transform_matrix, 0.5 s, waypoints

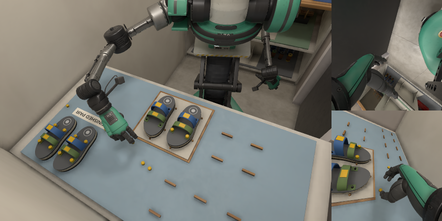R 593 -330 931, -12 12 -99, 73 69 0, 40, tips 14 19 124, 24 74 125, 6 74 125, -10 40 66, -21 39 60. L 12 275 653, -77 -19 -61, -25 -78 57, 96, tips 15 12 123, 21 -106 124, 4 -106 125, -13 -107 122, -28 -104 102. Base. Camera 925 -57 1596, -55 -19 -81, -18 98 -10
right matrix: -0.677 0.727 -0.118 0.593 0.717 0.687 0.121 -0.330 0.169 -0.003 -0.986 0.931; gripper: 0.040; thumb: 0.014 0.019 0.124; index: 0.024 0.074 0.125; middle: 0.006 0.074 0.125; ring: -0.010 0.040 0.066; little: -0.021 0.039 0.060
left matrix: 0.588 -0.254 -0.768 0.012 -0.590 -0.784 -0.192 0.275 -0.553 0.566 -0.611 0.653; gripper: 0.096; thumb: 0.015 0.012 0.123; index: 0.021 -0.106 0.124; middle: 0.004 -0.106 0.125; ring: -0.013 -0.107 0.122; little: -0.028 -0.104 0.102
base: 0.000 0.000 0.000

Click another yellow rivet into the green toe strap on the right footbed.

right matrix: -0.722 0.681 -0.127 0.600 0.670 0.733 0.117 -0.335 0.173 0.000 -0.985 0.928; thumb: 0.015 0.020 0.124
